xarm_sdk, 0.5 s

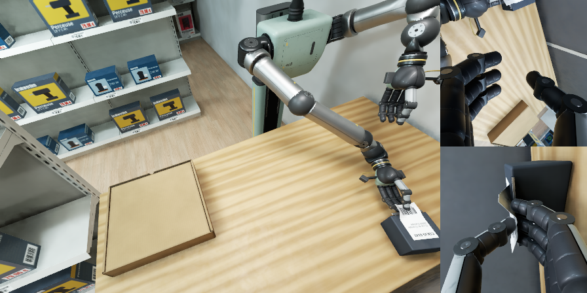R 838 -7 80, 94 -29 -15, -15 4 -99, 0, tips 0 -5 143, 23 6 147, 0 8 147, -23 6 146. L 657 -21 351, 47 -32 -82, 67 -47 57, 30, tips 0 25 145, 23 -23 146, 0 -23 146, -23 -23 146. Base. Camera 928 -635 805, -65 14 -74, 33 93 -12
right.set_servo_cartesian([838.0, -7.4, 80.4, -98.7, -0.3, -107.0])
right.set_gripper_position(0)
right.move_thumb(0.0, -5.3, 143.1)
right.move_index(23.0, 6.1, 146.8)
right.move_middle(0.0, 8.1, 147.1)
right.move_ring(-23.0, 6.3, 146.5)
left.set_servo_cartesian([657.0, -20.6, 350.8, 145.1, -0.4, 55.3])
left.set_gripper_position(204)
left.move_thumb(0.0, 24.8, 145.2)
left.move_index(23.0, -22.9, 146.4)
left.move_middle(0.0, -23.1, 146.4)
left.move_ring(-23.0, -22.5, 146.4)
base.move(0.0, 0.0, 0.0)

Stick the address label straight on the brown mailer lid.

right.set_servo_cartesian([840.1, -7.9, 103.6, -101.5, 0.0, -107.1])
right.move_thumb(0.0, 3.8, 138.0)
right.move_index(23.0, -1.9, 143.4)
right.move_middle(0.0, -0.9, 143.1)
right.move_ring(-23.0, -1.6, 143.5)
left.set_servo_cartesian([656.2, -20.3, 351.3, 145.1, -0.4, 55.3])
left.set_gripper_position(201)
left.move_thumb(0.0, 24.8, 145.3)
left.move_index(23.0, -23.0, 146.4)
left.move_middle(0.0, -23.2, 146.4)
left.move_ring(-23.0, -22.7, 146.4)
